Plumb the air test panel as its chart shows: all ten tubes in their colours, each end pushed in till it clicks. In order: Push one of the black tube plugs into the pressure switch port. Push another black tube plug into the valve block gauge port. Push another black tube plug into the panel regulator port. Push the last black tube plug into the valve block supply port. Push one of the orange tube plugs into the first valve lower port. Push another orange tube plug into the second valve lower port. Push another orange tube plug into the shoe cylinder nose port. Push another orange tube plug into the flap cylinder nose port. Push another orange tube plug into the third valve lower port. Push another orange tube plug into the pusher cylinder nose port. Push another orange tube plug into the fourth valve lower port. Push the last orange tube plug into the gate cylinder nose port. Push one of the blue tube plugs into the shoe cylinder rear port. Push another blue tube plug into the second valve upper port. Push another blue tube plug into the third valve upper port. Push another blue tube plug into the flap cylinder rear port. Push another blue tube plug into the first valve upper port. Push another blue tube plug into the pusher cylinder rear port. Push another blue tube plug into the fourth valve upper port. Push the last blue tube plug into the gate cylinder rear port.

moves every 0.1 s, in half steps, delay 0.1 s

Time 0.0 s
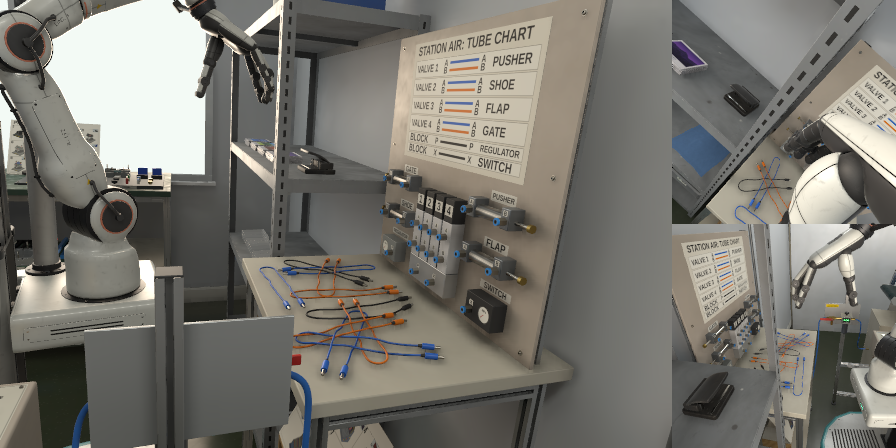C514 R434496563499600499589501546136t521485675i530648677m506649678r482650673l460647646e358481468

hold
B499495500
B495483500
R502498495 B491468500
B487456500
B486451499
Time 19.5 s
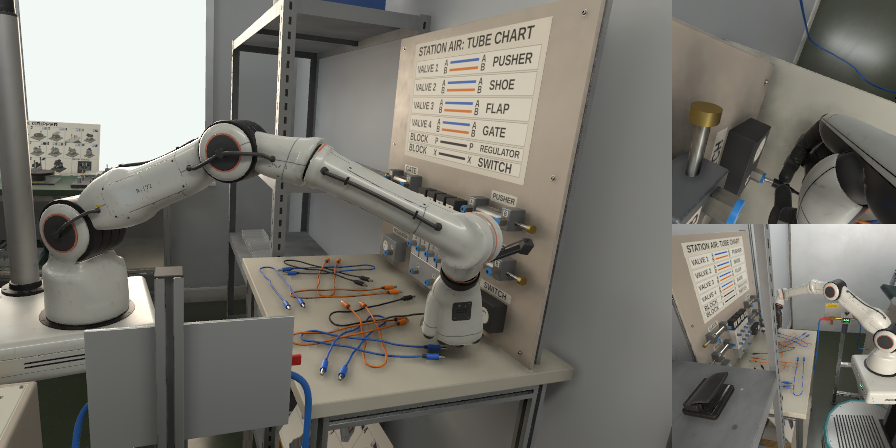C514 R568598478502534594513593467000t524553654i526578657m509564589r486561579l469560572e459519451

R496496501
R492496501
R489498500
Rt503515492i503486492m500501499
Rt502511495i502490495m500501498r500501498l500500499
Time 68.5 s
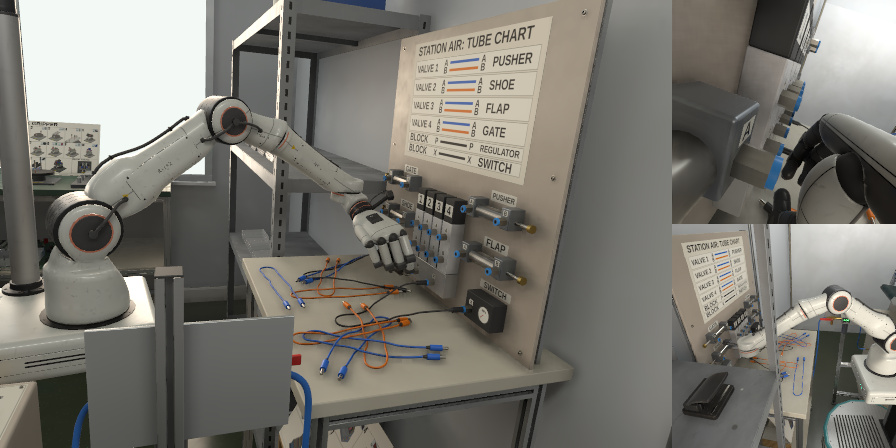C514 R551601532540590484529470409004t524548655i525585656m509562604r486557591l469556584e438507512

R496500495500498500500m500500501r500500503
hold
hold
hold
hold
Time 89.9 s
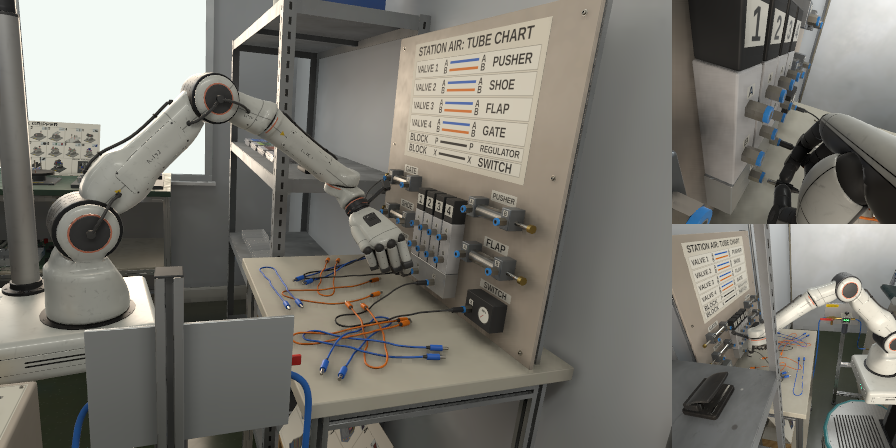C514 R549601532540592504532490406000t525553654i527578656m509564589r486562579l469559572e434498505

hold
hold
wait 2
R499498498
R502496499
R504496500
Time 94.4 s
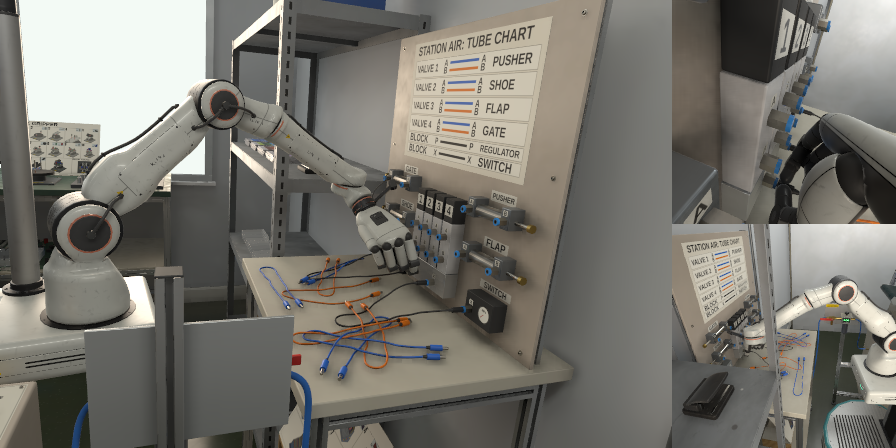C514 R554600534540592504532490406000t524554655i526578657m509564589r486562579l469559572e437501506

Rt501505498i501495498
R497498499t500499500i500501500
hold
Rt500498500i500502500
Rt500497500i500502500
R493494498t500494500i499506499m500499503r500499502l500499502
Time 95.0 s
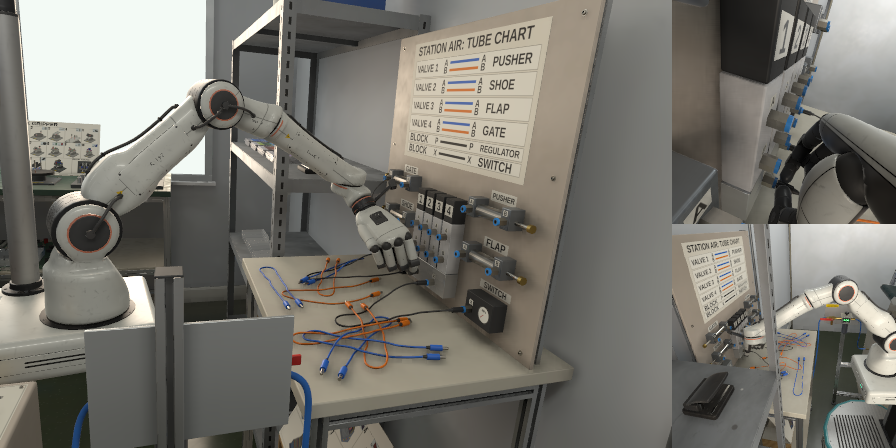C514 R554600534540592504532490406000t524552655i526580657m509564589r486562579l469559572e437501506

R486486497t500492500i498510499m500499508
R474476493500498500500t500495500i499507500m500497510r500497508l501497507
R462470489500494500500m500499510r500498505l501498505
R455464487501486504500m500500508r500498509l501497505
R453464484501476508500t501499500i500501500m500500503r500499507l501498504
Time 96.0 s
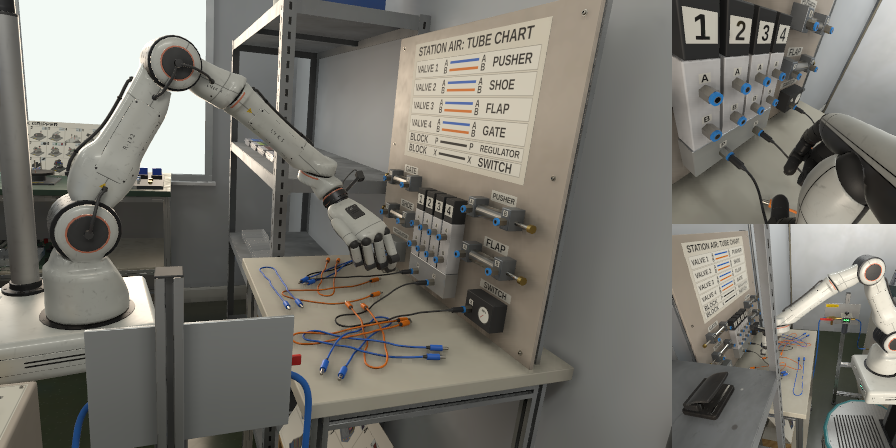C514 R530599523526595516562497421017t524539655i524594657m509562605r486557594l470555583e416482489

R506546493502488506500
R520534503500494504500
R519518504
R509506501
hold
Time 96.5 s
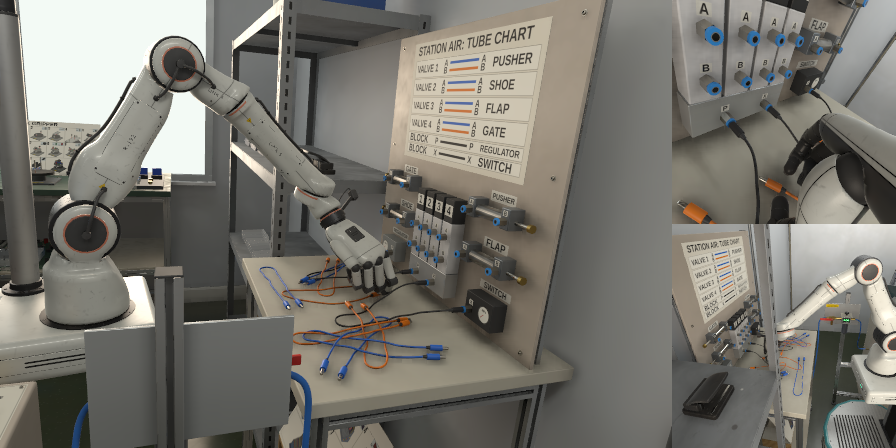C514 R531609522520596519569500427017t524539655i524594657m509562605r486557594l470555585e421485490

hold
hold
Rt500503500i500497500
R502500499502502499500t500502499i500498499
R504504499502504499500t501508498i501492497m500500497r500500497l501501498
R506506498500504500500t500503500i500497500m500500501r499500500l501500500
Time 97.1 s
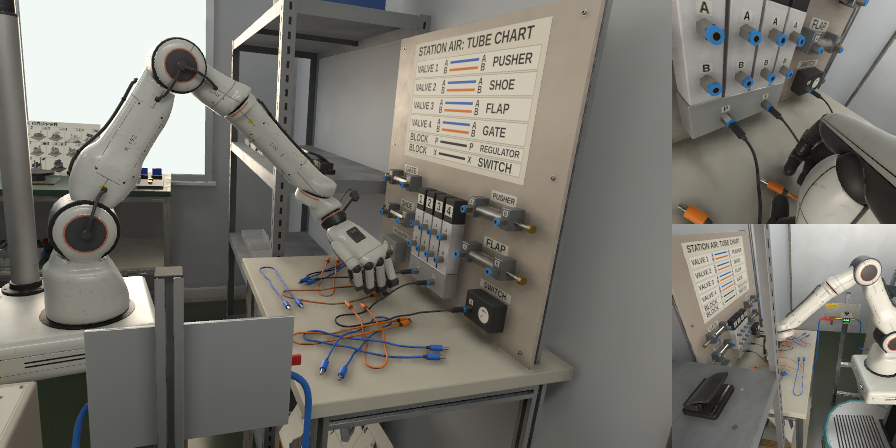C514 R532609522520596519568500427014t524541654i524592656m509562605r486557594l470555585e422485490

R504504499499504498500t501503499i501495499m500500499r500500499l500500499
R501504497t500497501i500501501m500500502r500500502l500500501
R499506498t500500499i500497500m500500501r500500501
R499510498t500499501i500502501
R499510498
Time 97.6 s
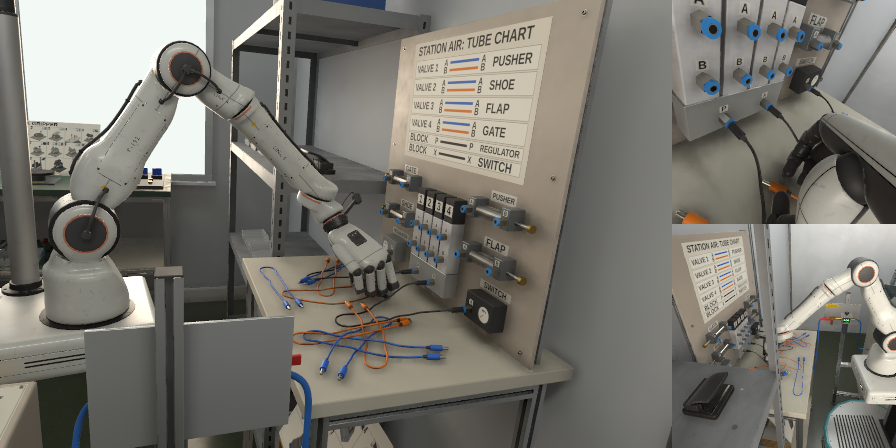C514 R533611522521596519566500425009t525544653i525587656m509562605r486557594l470556584e424486491

R497508499t500500501i500502500
R497506499
R497506499
R499510498
R499498498
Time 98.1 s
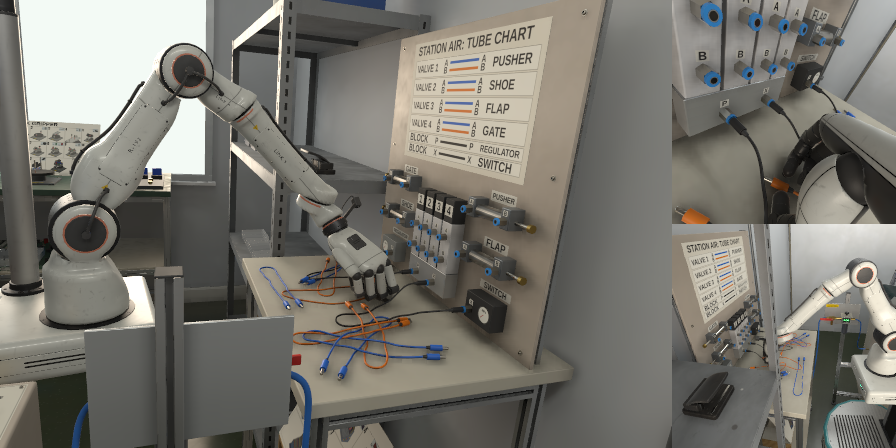C514 R533613522522596519566500425010t525544654i525589656m509562605r486557594l470556585e424487492

Ri499500501
Rt499500501
hold
hold
hold
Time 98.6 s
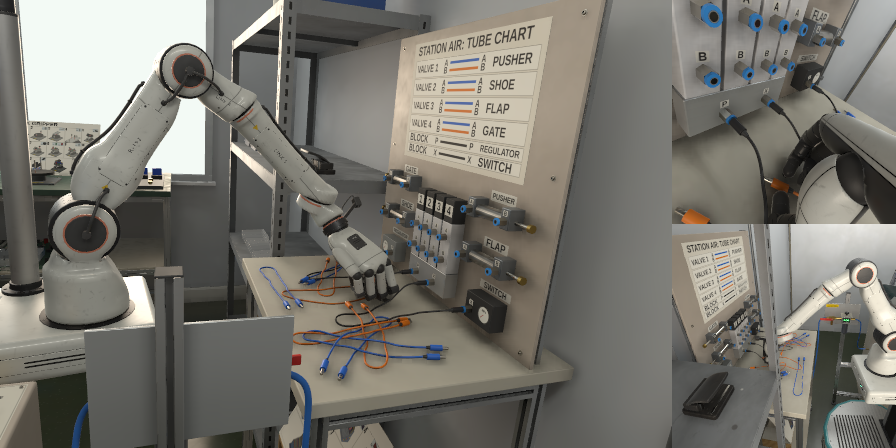C514 R533613522521596519566500425010t524545655i525589657m509562605r486557594l470556585e424487492

Rt500504500i501495500
hold
Rt500504500i501495500
Ri500495500
R497502499t500502500i500495500
Rt500503500i501495500
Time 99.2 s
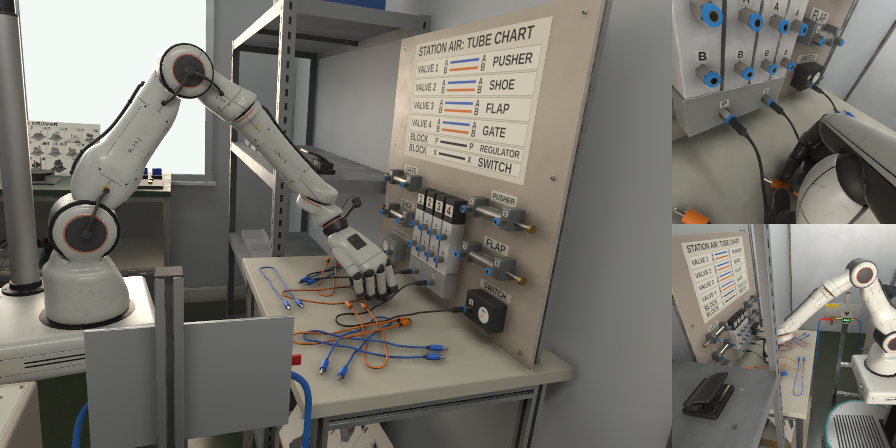C514 R533613522521596519566500425002t525549654i526583657m509562605r486557594l470556585e424487492

Rt500503500i501495500
Rt500499500i500499500
Rt500505498i500494497m500500498r500500498l500500498
R499502498t501511495i502489494m500499495r500500496l501500496
Rt501516493i503485492r500500496
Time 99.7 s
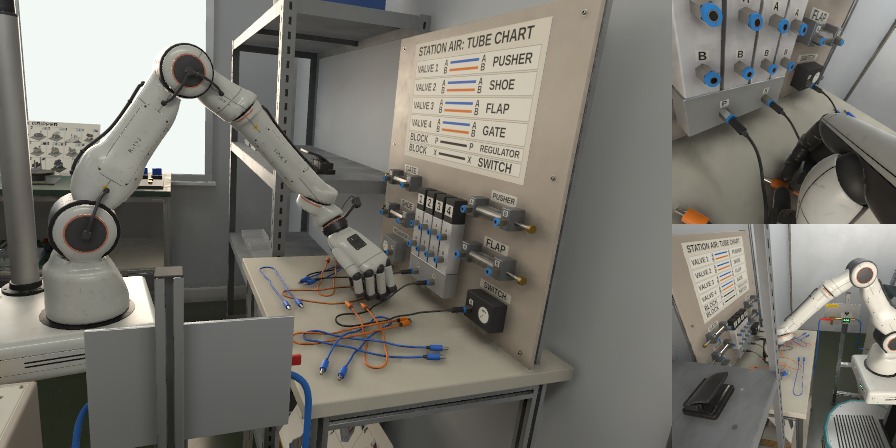C514 R533613522522596519566500425000t525551654i526578656m509562604r486557592l469556583e424487492

Rm500500495r500500496l501501496
Rt501514494i502487493m500500495r500500496l501501496
Rm500500496r500501496
Rt502515493i503486492m500500496r500501496l500501497
Rm500500496r500501496l500501497
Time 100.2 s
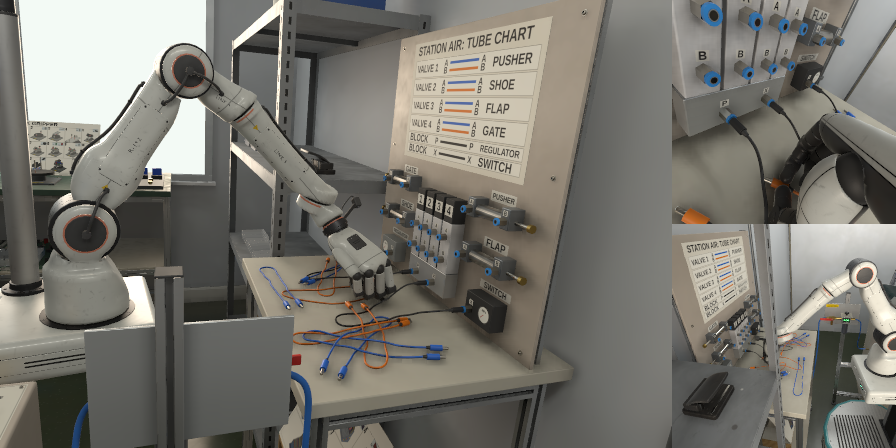C514 R533613522522596519566500425000t525552654i526577656m509561596r486557586l470557577e424487492

Rm500500496r500501496l500501497
Rm500501497l500501497
R497500499m500501497r499502498
R492494497
R485488493m500502498r499502499l500501499
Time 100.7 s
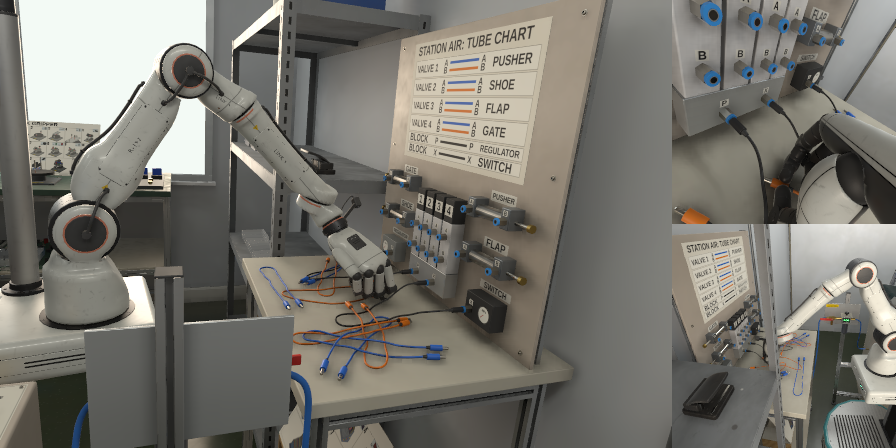C514 R532613522522596519566500425000t525552654i527577656m509562590r486559581l469559573e424486492

R476478492502502499500t501513494i501488493r500502499
R471468492503504501500t501509497i501492496r500502498
R467452491503506503500t501507497i501494497
R466440494506510504500t501505498i501495498r499500500
R465424503509516507500t501504498i500496498m500499503r500499502l501499502
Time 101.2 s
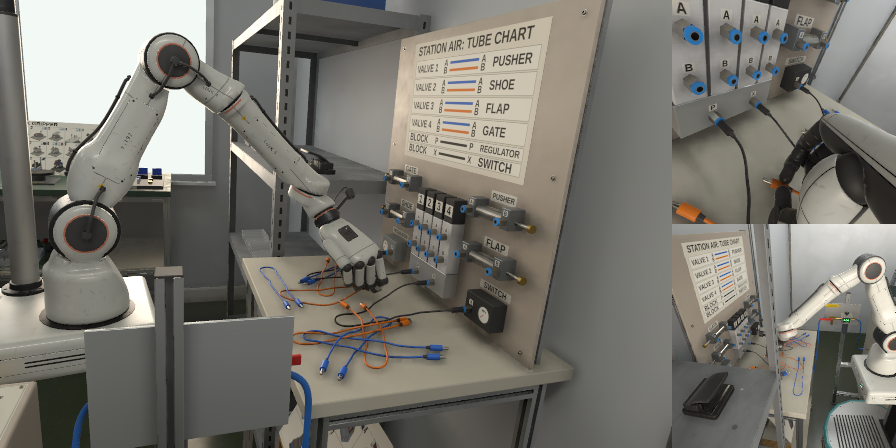C514 R525604520522596520563502422000t524552654i527577656m509564589r486561579l469560572e414481487

R462420512516520513500m500499505r500498504l501498504
R452438520523518521500m500499506r500498505l501498504
R450464521528516528500m500499505r500499504l501498504
R475484518533516530500m500499504r500499503l501499503
R509494514536514527500t500504499r500500502
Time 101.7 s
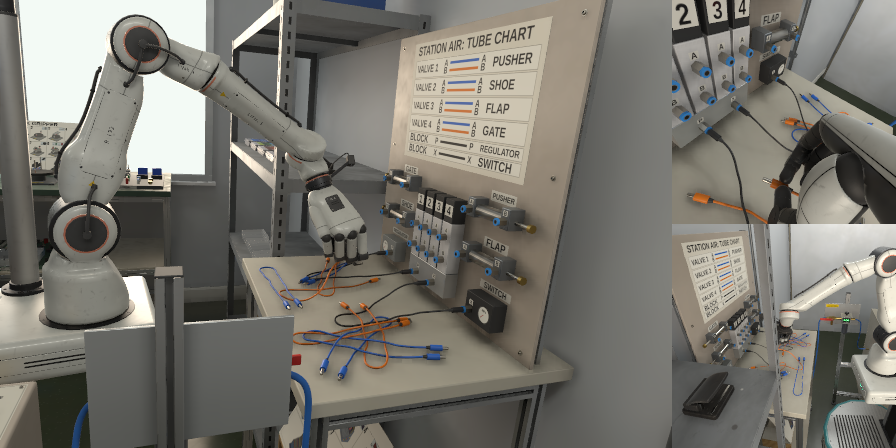C514 R514590525513594532548522415000t525552654i526577657m509562595r486559585l469557577e406477482

R549490516536512522500m499500502r500500502
R574476521539510517500l501500501
R578472519542512516500
R571472513544512515500t501505498i501494497
R564472512541510512500t501506497i501493497r500500499l500500499
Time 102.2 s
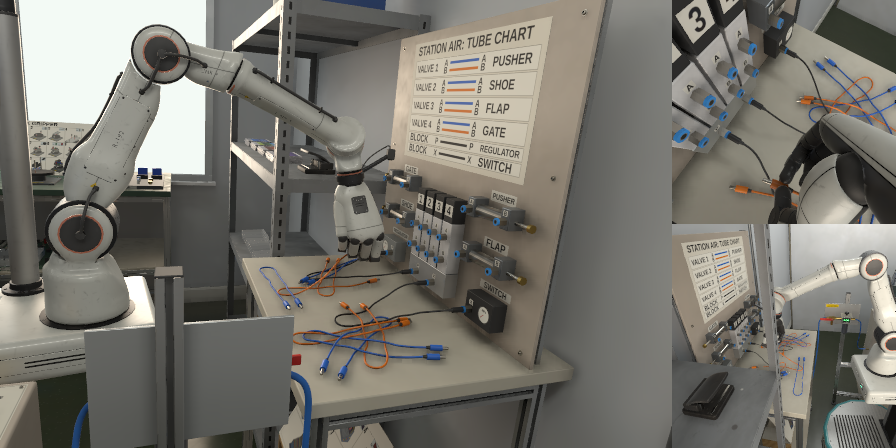C514 R526585532502579562529559425000t524552655i526578657m509562598r486558588l470557579e419482482

R558476512534508506500t501507497m500501499
R547492512522504502500i502492496r500500498
R538506509513502501500t501508497m500500499l501501499
R524510508t501509496i502491495m500500499
R514506503
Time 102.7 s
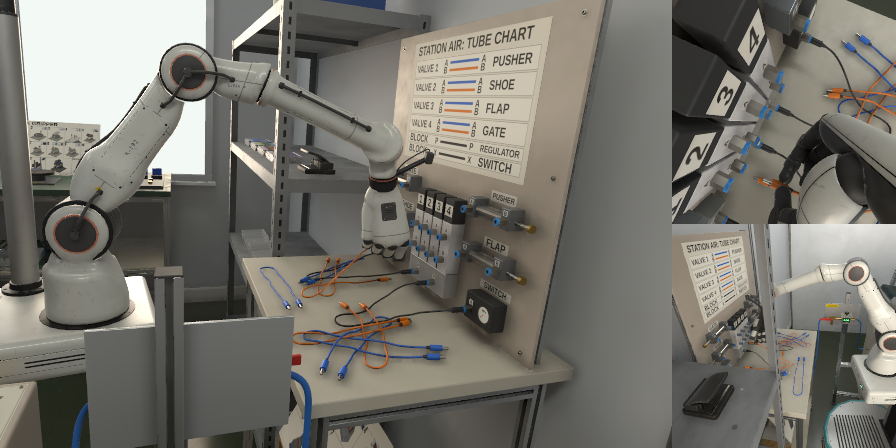C514 R541582537500560580519578441000t524552655i527577657m509562597r486559586l470557578e433489481

R506502500t501510495i501490494m500500498r500501498l500500499
Ri501489494m500501497r500501497l500501498
Rt501507497i501492496m500500496r500501496l500501497
Rm500501496r499501496l500501497
R500498500500502500500t501508496i502492495m500501497
